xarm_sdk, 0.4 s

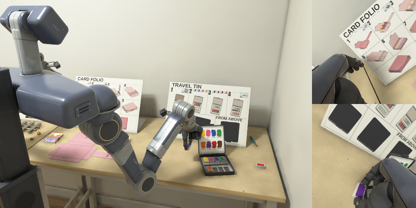R 519 -300 81, -5 0 -100, 100 6 -5, 17, tips 16 24 124, 15 67 125, 7 45 62, -10 42 56, -22 41 51. L 427 421 238, 0 -1 -100, -97 -25 1, 96, tips 15 12 123, 21 -106 124, 4 -106 125, -13 -107 122, -28 -104 102. Base. Camera -427 -725 695, 79 49 -37, 53 -85 -2
right.set_servo_cartesian([518.6, -299.9, 81.1, -177.1, 0.0, 93.3])
right.set_gripper_position(147)
right.move_thumb(15.7, 24.2, 124.4)
right.move_index(15.4, 66.6, 125.3)
right.move_middle(6.8, 45.0, 62.4)
right.move_ring(-9.9, 41.9, 56.2)
right.move_little(-21.7, 41.3, 51.0)
left.set_servo_cartesian([427.2, 420.6, 238.0, 179.7, -0.3, -75.7])
left.set_gripper_position(850)
left.move_thumb(15.0, 12.0, 123.1)
left.move_index(21.1, -105.7, 124.2)
left.move_middle(4.0, -106.2, 125.3)
left.move_ring(-12.5, -106.9, 121.5)
left.move_little(-28.1, -104.4, 102.2)
base.move(0.0, 0.0, 0.0)

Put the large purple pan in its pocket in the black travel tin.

right.set_servo_cartesian([511.9, -375.2, 76.7, -174.9, -0.1, 110.3])
right.set_gripper_position(16)
right.move_thumb(15.5, 29.9, 123.4)
right.move_index(15.7, 60.8, 124.6)
right.move_middle(6.8, 44.1, 64.4)
right.move_ring(-9.9, 42.9, 57.2)
right.move_little(-21.7, 41.3, 52.0)
left.set_servo_cartesian([427.2, 420.2, 238.1, 179.7, -0.3, -75.7])
base.move(0.0, -0.1, 0.0)
